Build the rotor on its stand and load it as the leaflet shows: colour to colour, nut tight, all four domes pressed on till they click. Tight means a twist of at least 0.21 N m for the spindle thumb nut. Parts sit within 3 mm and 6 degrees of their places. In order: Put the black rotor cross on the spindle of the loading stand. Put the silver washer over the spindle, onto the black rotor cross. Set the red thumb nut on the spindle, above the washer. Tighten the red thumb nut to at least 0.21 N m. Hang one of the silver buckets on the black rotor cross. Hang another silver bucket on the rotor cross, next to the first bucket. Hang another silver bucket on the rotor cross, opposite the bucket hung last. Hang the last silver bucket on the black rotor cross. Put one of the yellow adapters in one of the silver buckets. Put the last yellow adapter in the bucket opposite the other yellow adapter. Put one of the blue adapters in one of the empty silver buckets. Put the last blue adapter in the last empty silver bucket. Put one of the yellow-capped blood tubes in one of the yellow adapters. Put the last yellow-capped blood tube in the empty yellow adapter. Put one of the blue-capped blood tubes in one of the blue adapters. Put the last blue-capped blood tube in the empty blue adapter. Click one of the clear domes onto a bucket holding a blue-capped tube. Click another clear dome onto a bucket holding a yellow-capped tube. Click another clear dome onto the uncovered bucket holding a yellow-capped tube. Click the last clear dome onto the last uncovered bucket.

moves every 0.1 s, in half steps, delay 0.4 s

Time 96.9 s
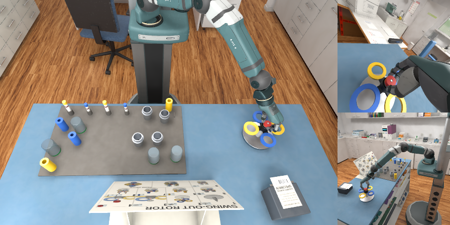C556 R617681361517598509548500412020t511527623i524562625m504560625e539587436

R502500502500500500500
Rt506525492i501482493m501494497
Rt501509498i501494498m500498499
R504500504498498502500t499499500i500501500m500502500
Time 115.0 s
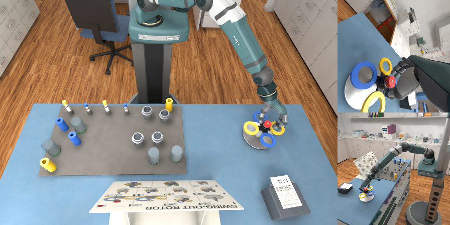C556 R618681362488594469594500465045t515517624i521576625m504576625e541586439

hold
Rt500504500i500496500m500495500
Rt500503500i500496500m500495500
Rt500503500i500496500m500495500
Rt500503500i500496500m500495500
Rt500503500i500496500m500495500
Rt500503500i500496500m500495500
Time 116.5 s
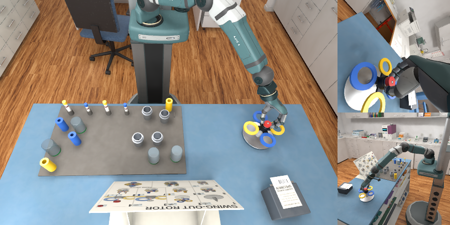C556 R618681362489595470593500464026t515522624i521564625m504562626e541586439

R495498494517530486500t508536485i498479491m500486494
R495498494517530486500t509538483i498478490
R493498495515530487500t511538483m501485493
R491498495515530485500
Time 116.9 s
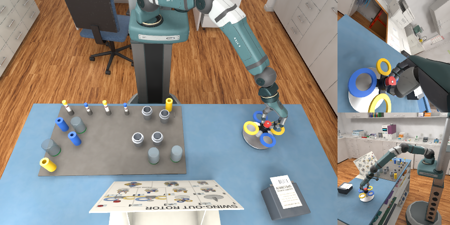C556 R618681362491599486584500446021t512526624i522562625m504562625e541588437

R493498495515530485500t514537484
R496500496513530483500
R494500497513530483500
R494500499512530481500t517537484
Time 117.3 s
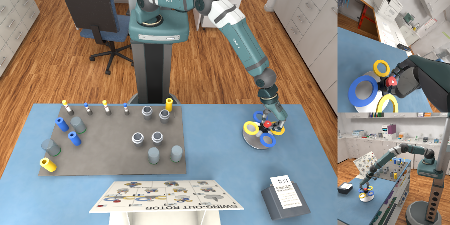C556 R618681362500600499570500429020t509527623i522562624m503562625e540588437

R496500500509522485500
R498500500505512493500
R498500500502504498500t520536484i498477490
hold
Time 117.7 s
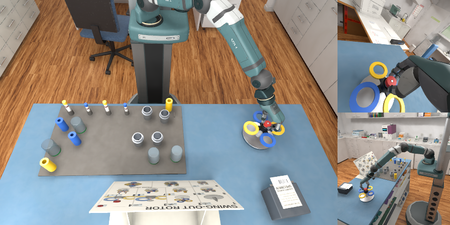C556 R617681362513599508553500415019t507528623i522562625m503561625e539587436

Rt520536484i495477489
Rt509519494i491489495m501495498
R508498503t497499500i498499500m500504502
Rt497497500i503499500m500506502
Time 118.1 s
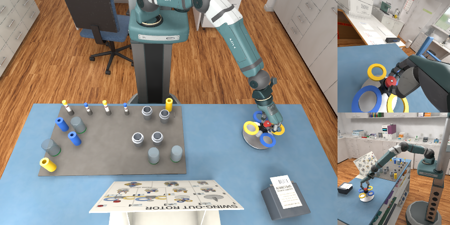C556 R617681362520597510544500410018t507529623i525561624m503561625e538586436

Rt498496500i502502500m500507501
Rt502491500i500510500m500512500
R498500500t507485501i499515500m501516499
Rt507489501i497512500m501515500
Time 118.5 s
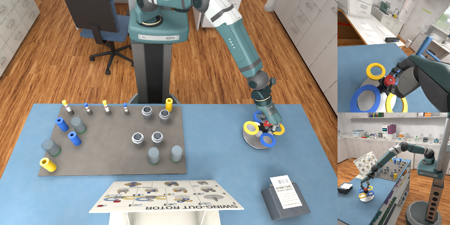C556 R616681361521597510544500410019t509528623i524564625m503559624e538586436

Rt505495501i496507500m501507500
Rt502500500
Rt501501500
R492486501t501501500
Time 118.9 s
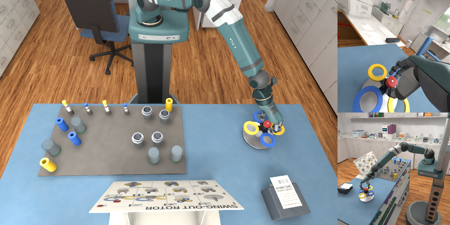C556 R618681362521597510544500410040t509518623i526573625m503573625e539586436

R480464504
R455454508498500502500
R425462513498502504500i499500500
R405476517499502506500
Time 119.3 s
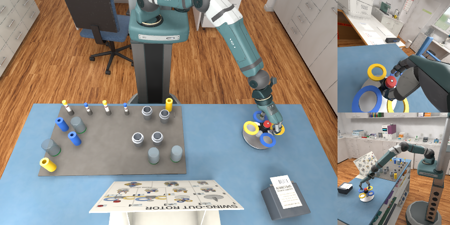C556 R617681362521597510544500410052t514513624i522579625m504580625e538586436

R399488517497502506500
R397496517497504506500
R395502519499504506500
R395502517499504506500
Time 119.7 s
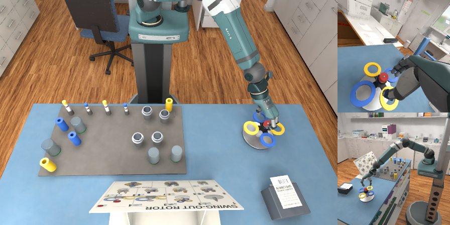C556 R608673364520598509543499410051t515514624i521580625m504580625e533574439

R395502517499506506500
R395504517499506506500
R395504516499506508500
R395504516499506508500
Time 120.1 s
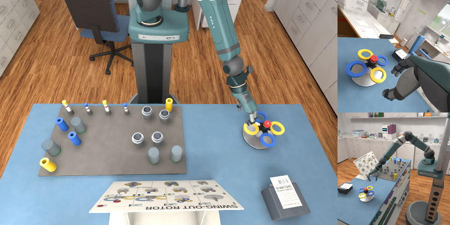C556 R586672368516599506541499409051t515514624i521580625m504580625e523562442

R395504517499508506500
R395502517499510506500
R393502516499510508500
R393504516501510508500
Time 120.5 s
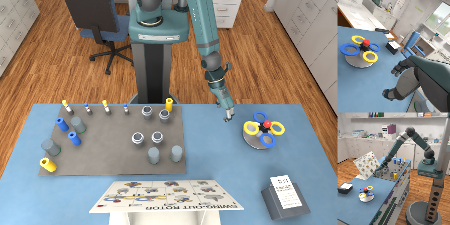C556 R563672372512599503537498407051t515514624i521580625m504580625e514554445

R395504516501512508500
R395506516499512506500
R395512516499514506500
R399526515501514506500
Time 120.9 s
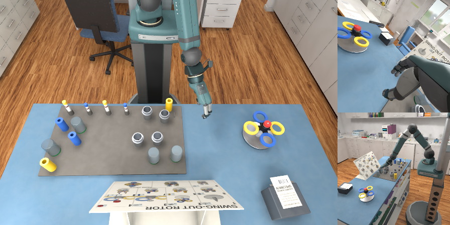C556 R541673376508600501531499405051t515514624i521580625m504580625e505548447

R407540512501512506500
R428550508501510506500
R460554504
R482542502
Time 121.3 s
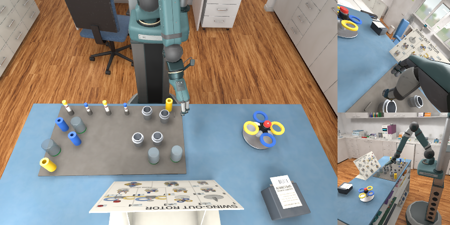C556 R519675380504600500522499402051t515514624i521580625m504580625e496545449

R494520501
hold
R498498500
hold
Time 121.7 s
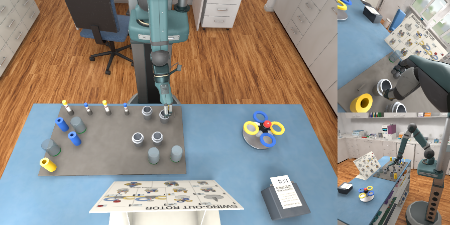C556 R505685383500600500515500401051t515514624i521580625m504580625e492550442

hold
R500512500
R500524498
R500528498
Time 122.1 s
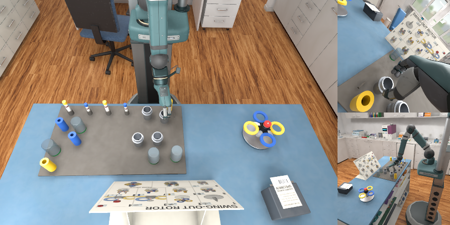C556 R504687383500600500515500401051t515514624i521580625m504580625e492551440

R498522500
R498512502
hold
hold
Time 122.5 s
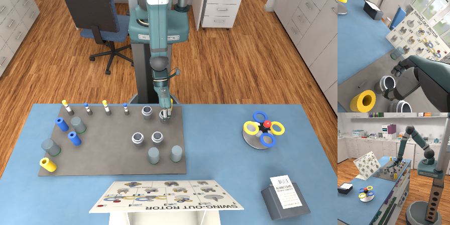C556 R504690382500600500515500401051t515514624i521580625m504580625e492553438

Rt500506500i500494500m500495500
Rt500512500i500488500m500488500
Rt500507500i500493500m500492500
Ri500499500m500501500
Rt501508499i500498499m500502500
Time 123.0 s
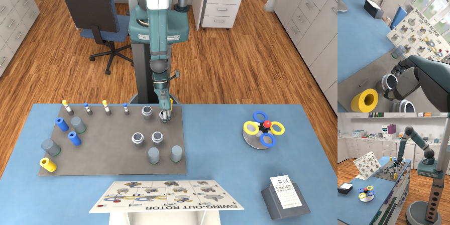C556 R504693383500600500515500401051t515514624i521579625m504580625e493556435

Rt501514497i500493498m500499499
Rt501512497
Rt501514497i500488498m500494499
R500494498
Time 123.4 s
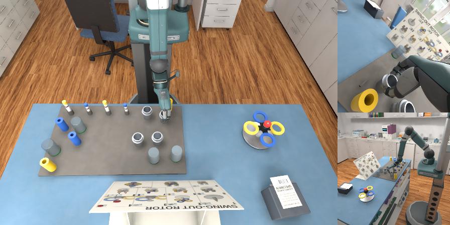C556 R504693383500600500515500401038t515520624i521573625m504574625e493556435

R500482500
R500468500
R500460500
R500460500
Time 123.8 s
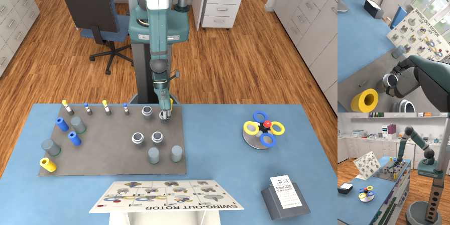C556 R504693383500600500515500401035t515523624i521572625m504573625e493556435

R500476500
hold
hold
hold
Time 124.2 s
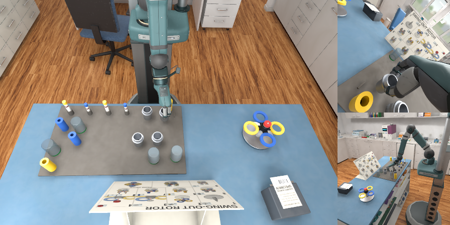C556 R504686382500600500515500401034t515523624i522571625m504573625e492551440

hold
R524484498500494500500
R554470493500488500500
R581466489498482500500
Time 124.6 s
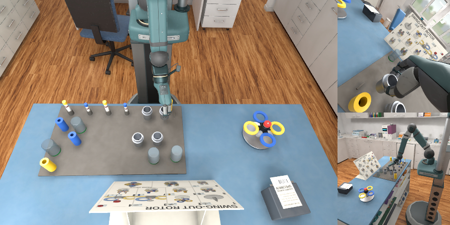C556 R504684382500600500515500401034t515523624i522571625m504573625e492549442

R601470487498476500500
R609474486500476500500
R611474486500478500500
R613474488500478498500
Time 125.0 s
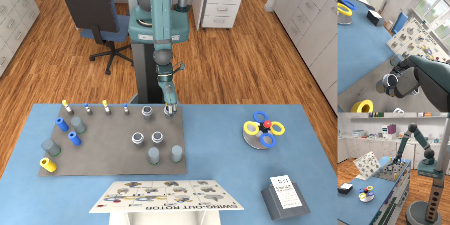C556 R511680381500600500521500402034t515523624i522571625m504573625e494548445

R613474488498478498500
R613474488498480498500
R611474488500480500500t503514497
R611474488500482500500
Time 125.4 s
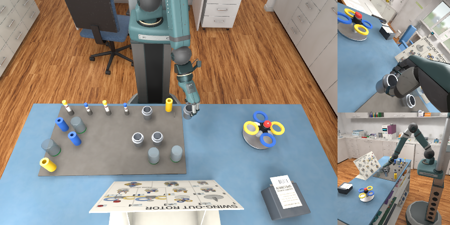C556 R534674378499600499538500407034t515523624i522571625m504573625e501547447

R611474488498482498500
R611474488498484498500
R611474488498484498500
R611474488498486498500
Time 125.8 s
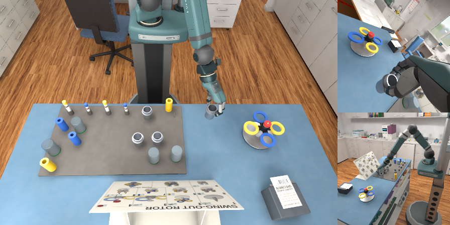C556 R558669374499600499551500414034t515523624i522571625m504573625e510550448

R609474488498486498500
R609474488498486498500
R609474486498488498500
R607478486498488498500t500515497i499490498
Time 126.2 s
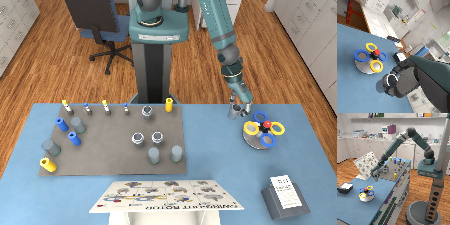C556 R581663371500600498562498421034t516522624i522571625m504572625e519554447

R605482486498488498500
R601494489500490498500
R591512490500492498500
R578542491498492498500
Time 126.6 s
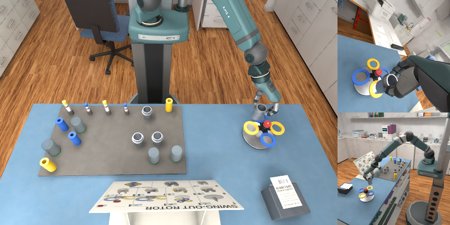C556 R605658367500600497569498428034t516522624i522571625m504572625e528563445

R561564490498494498500
R538568495
R514558499
R502534500
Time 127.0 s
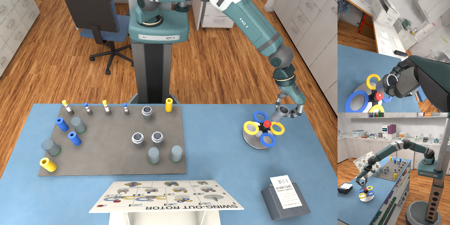C556 R626658364500600497574498433034t515523624i521571625m504572625e539578441

hold
hold
hold
R498502498
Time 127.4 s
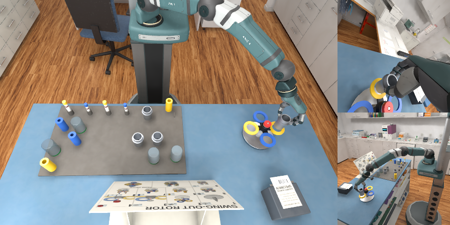C556 R633672363501600497575497434034t515523624i521571625m504572625e545595439

R498506496
R498512496
R500514498
R500508500
hold
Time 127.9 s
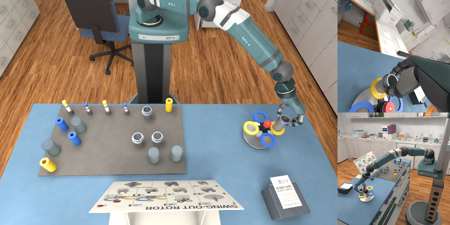C556 R633673363501600496575497434034t515523624i521571625m504572625e545596438

hold
R500524500
R500548500
R500550500
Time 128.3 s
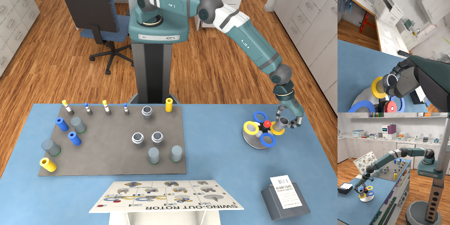C556 R633675363501600496575497434034t515523624i521571625m504572625e545598438

R498536500
R498518500
hold
hold
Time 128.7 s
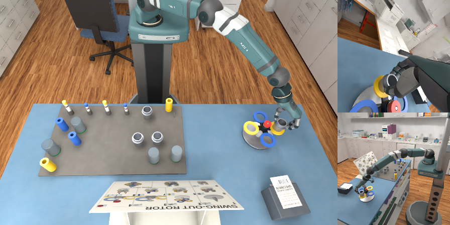C556 R633680363501600496575497434034t515523624i521571625m504572625e546601438

hold
Rt500507499i499495499m500498499
Rt501500500i500499500m500499500
Rt500498500i500502500m500502500
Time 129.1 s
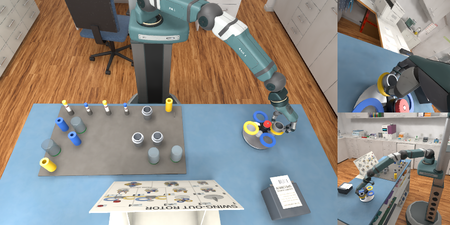C556 R633686363501600496575497434034t515523624i521571625m504572625e546604437

Rt500496500i500504500m500504500
Rt500493500i500509500m500508500
Rt500493500i500507500m500505500
R500500500t500496500i500504500
hold
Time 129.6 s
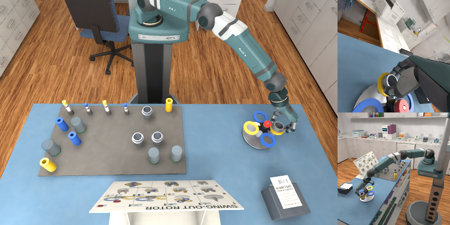C556 R633685363501600496575497434037t515521624i521572626m504573625e546604437

R498484500
R494456501
R476434498
R451426496498504502500
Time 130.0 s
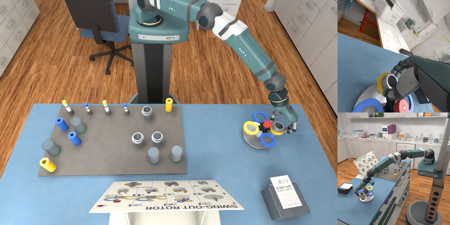C556 R633685363501600496575497434051t515514624i521580626m504580625e546604437

R429436494498506502500
R411458492498506502500
R399482491498508504500
R395498491500508504500
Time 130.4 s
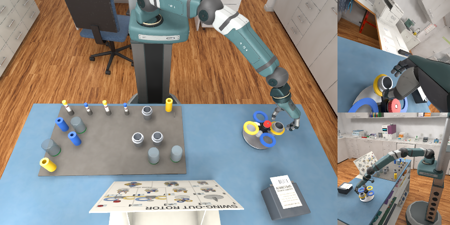C556 R630677363501600496575496434051t515514624i521580626m504580625e545596438

R393508490498510504500
R391510490498510502500
R393512490498510504500
R393512490500510504500
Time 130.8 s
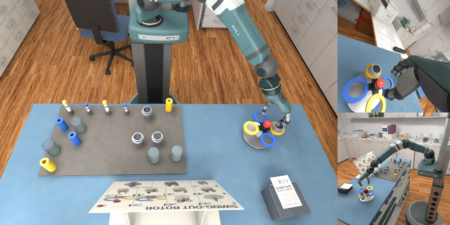C556 R612668361500600494572496431051t515514624i521580626m504580625e535576439

R392512488500512504500
R392512488498512504500
R393512490498512504500
R391512490498514504500
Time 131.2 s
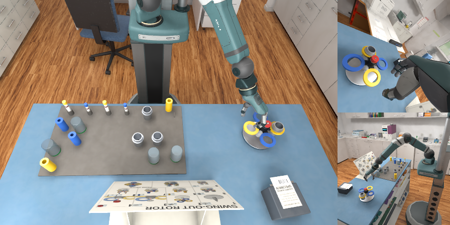C556 R589670360498600493567496426051t515514624i521580626m504580625e526566439

R390510488498514504500
R390512488498514504500
R393512490500514504500
R391512490500516504500
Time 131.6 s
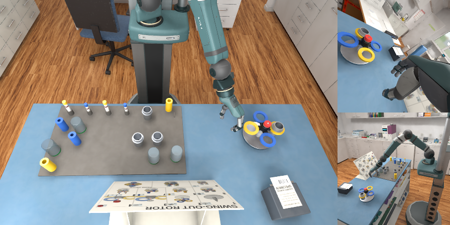C556 R567672358495600492560497420051t515514624i521580626m504580625e516560439

R390510488498516504500
R390510488498516504500
R391512490500516504500
R391514490500516504500
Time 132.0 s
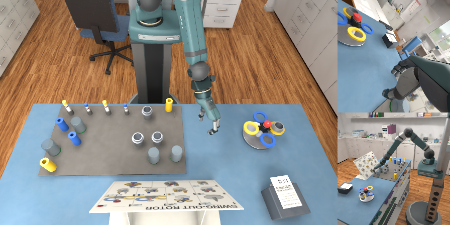C556 R544675356492599492551497414051t515514624i521580626m504580625e508557438

R391518490498516504500
R393524490498516504500
R413530492500514504500
R445536495500508502500
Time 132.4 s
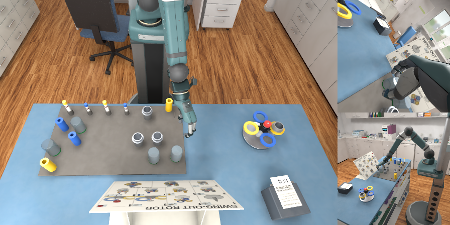C556 R521677354489599493540498409051t515514624i521580626m504580625e498556436

R472532497
R488516499
R494504501500500500500
hold
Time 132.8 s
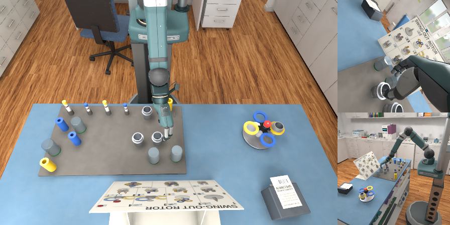C556 R500682353485599494530498405051t515514624i521580626m504580625e490558433

hold
R500512498
R500526500
R500530500
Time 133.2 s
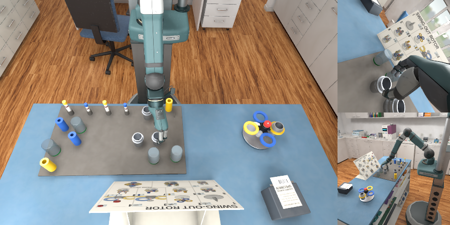C556 R496687353485599494528498404051t515514624i521580626m504580625e489561430

R500526500
hold
hold
R500500500
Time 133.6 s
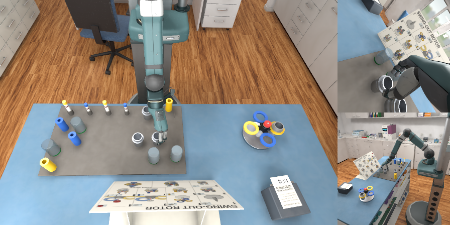C556 R496689352485599494528498404051t515514624i521580626m504580625e489562428

hold
Rt500507500i500494500m500494500
Rt500503500i500499500m500499500
Rt501508499i500496499m500498499
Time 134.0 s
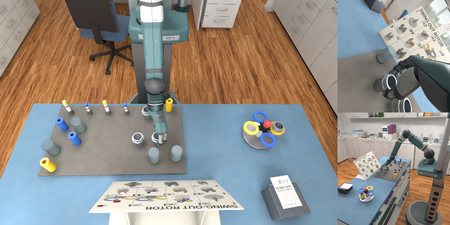C556 R496693352485599494528498404051t515514624i521580626m504580625e489565427

Rt500504500i500494500m500495500
Rt500504500i500495500m500495500
Rt500498500i500496500m500496500
Rt500499500i500499500m500501500
R498498500t500507499i500496499m500499500
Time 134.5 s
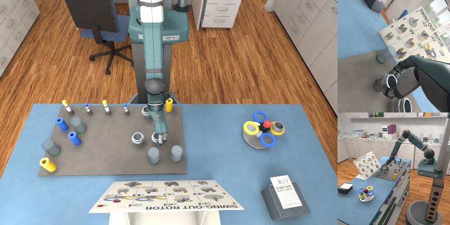C556 R496693352485599494528498404044t515518624i521577625m504577625e489565427

R498494500t501514498i500493498m500497499
R500482500t501512498i500493499
R500468500t500508499i500494499
R500460502t500509498i499493499
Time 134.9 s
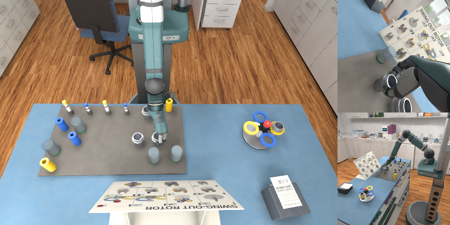C556 R496693352485599494528498404039t515518624i521572625m504573625e489565427

R500460502t501510498m500496499
R500476500t501512497i499492498
Rt501513497i500491498m500495499
Rt501514497i500490498
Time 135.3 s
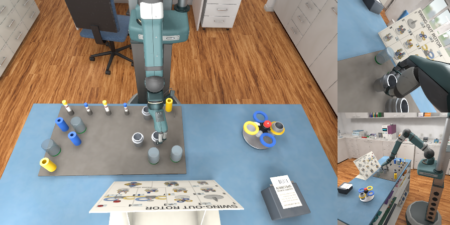C556 R496689352485599494528498404035t515522624i522571625m504573625e489562429

hold
R502496500
R520480500500496500500
R544466498500492500500
